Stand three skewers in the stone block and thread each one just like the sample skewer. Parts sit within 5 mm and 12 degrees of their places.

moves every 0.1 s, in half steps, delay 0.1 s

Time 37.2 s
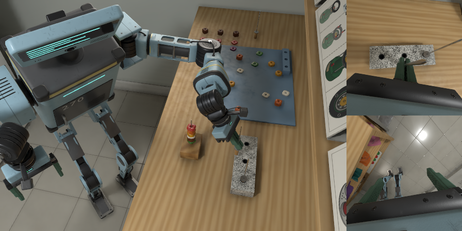C549 R396707363500600500422500438110e321645380 L551737413550582473453500412003e528703504

hold
L504502498
L519508488
L531514482
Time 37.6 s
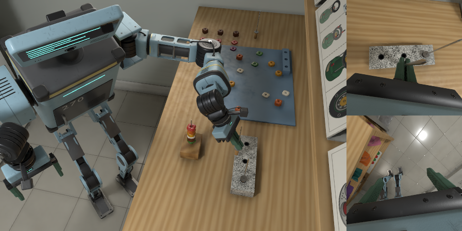C549 R396707363500600500422500438110e321645380 L551737412551582473453500412003e527703504

L533514481
L527512486500500500500
L516510492
L504510495
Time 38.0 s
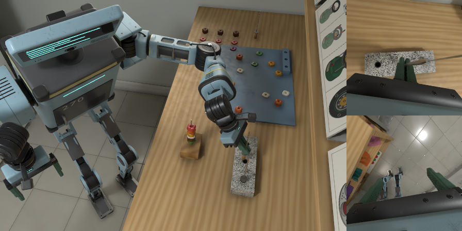C549 R396707363500600500422500438110e321645380 L558740409550582474454500411003e527704500

L501514497
L500518500
L500526500
L500534500
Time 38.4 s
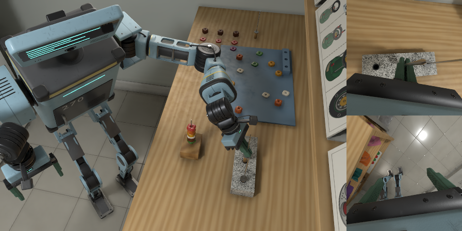C549 R396707363500600500422500438110e321645380 L558743408551582473453500411003e526706500

L499528498
L497518499e500500500
hold
hold
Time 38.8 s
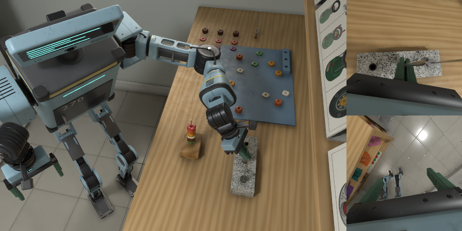C549 R396707363500600500422500438110e321645380 L558749408551582473454500411003e526707500

L498502501501500502523
hold
hold
hold
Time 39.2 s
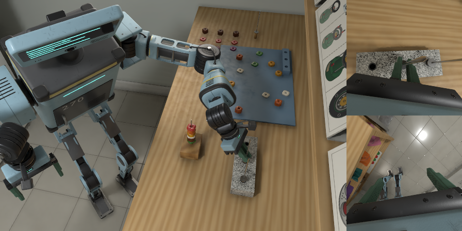C549 R396707363500600500422500438110e321645380 L558749408550582474454500411026e526707500

hold
L494494505
L483488515
L476484537500498500500
